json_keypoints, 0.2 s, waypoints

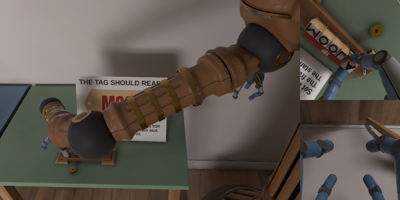R 366 -208 99, 16 2 -99, 98 13 16, 90, tips 0 -55 179, 54 0 179, 0 55 179, -54 0 179. L 601 627 62, 11 -11 -99, -77 62 -16, 20, tips 0 18 179, 131 0 169, 0 -22 179, -130 0 169. Base. Camera -194 789 973, 61 -45 -66, -61 -79 -3
{"right": {"points": [346.5, -210.6, 217.2, 312.0, -215.5, 89.8, 419.9, -201.4, 107.8], "thumb": [0.0, -55.2, 179.2], "index": [54.4, -0.1, 178.8], "middle": [0.0, 54.7, 178.7], "ring": [-54.2, -0.1, 178.8]}, "left": {"points": [587.4, 640.9, 180.8, 585.6, 639.5, 59.2, 616.1, 614.7, 65.6], "thumb": [0.0, 17.9, 179.3], "index": [131.5, 0.0, 168.8], "middle": [-0.4, -21.6, 179.3], "ring": [-129.8, 0.1, 169.2]}, "base": [0.0, 0.0, 0.000]}

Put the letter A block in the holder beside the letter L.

{"right": {"points": [346.1, -210.7, 217.3, 311.6, -215.6, 89.9, 419.6, -201.5, 107.9], "index": [54.8, -0.1, 178.8], "middle": [0.0, 55.1, 178.8], "ring": [-54.6, -0.1, 178.8]}, "left": {"points": [587.4, 639.9, 177.8, 590.4, 634.6, 57.2, 609.7, 618.9, 61.1], "thumb": [0.0, 13.1, 177.6], "index": [130.0, 0.0, 169.2], "middle": [-0.3, -14.7, 176.5]}, "base": [-0.1, 0.0, 0.000]}
